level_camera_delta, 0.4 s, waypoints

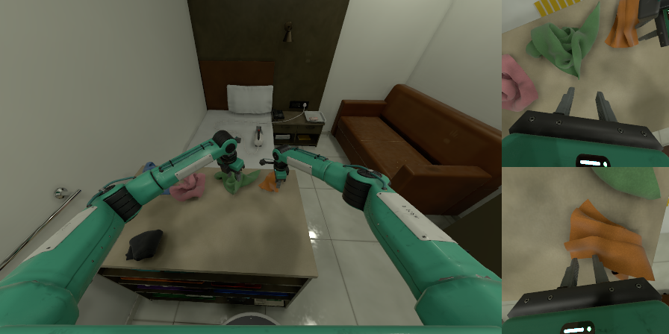R 146 683 615, 0 100 0, -3 0 100, 27. L -76 548 538, 9 99 14, 84 0 -54, 42. Base. Head 0 42. Camera 1518, 0 67 74, 100 0 0

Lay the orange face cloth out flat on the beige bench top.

R501482503500500500525 L500500500 B500500500 E501500
